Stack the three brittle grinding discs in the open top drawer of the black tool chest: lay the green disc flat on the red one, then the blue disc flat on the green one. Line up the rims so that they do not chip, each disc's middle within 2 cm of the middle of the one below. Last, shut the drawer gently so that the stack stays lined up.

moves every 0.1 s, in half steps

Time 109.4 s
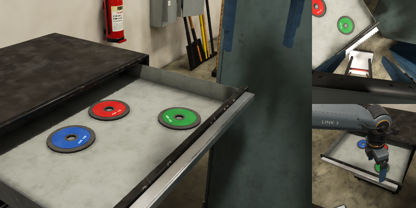C528 R553556421500600500598500519128e572457321

hold
R491508504500494500500
R477522513500484500500
R460542523500476500500
R445560533500472500500
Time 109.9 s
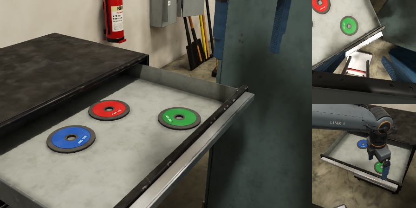C528 R547562424500600500595500532128e570458325

R434572538500468500500
R428576540500468500500
R429578538501468502500
R430580535501468502500
R434582533503468501500
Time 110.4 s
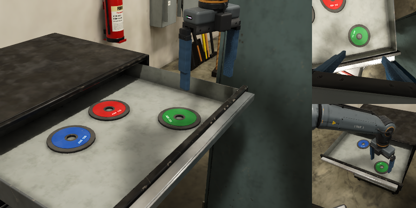C528 R528584435501600499580500560128e560468343

R433584531503468501500
R442582527501468502500
R452578525501468502500
R468564517501474502500
R484548508501484502500
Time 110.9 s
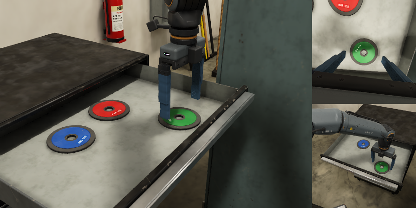C528 R515604441501600499561501579128e550481356

R496526502503492501500
R500510500
hold
hold
R502502499
R502514499
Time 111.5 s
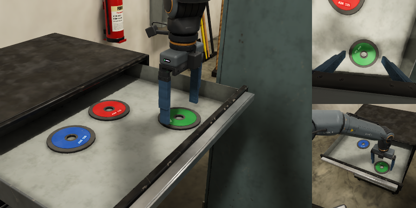C528 R515607441500600500559500581128e550482357

R501526497
R499526498
R498518501500500500493
R498510501
R498506501
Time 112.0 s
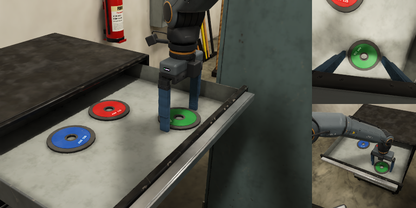C528 R515612441500600500559500581128e549484359

R498504501500500500504
R500504500500500500504
R500504500500500500504
hold
R500504500
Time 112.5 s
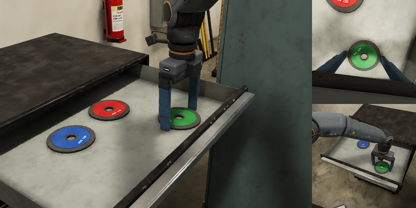C528 R514612441500600500559500581121e549484359

hold
R502504499500500500493
hold
hold
R497486499
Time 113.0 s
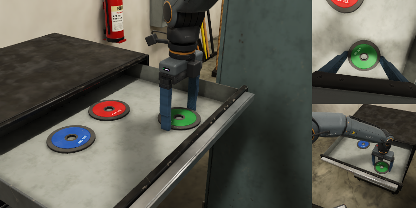C528 R514612441500600500559500581114e549484359

R489466501
R461454507500498500500
R432458514
R410474520500498500500
R404490521
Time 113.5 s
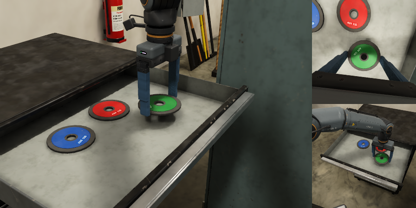C528 R498603444500600500558500581114e543486359

R398496523501498502500
R399496521
R406502520501498502500
R416510519
R430518520500498500500
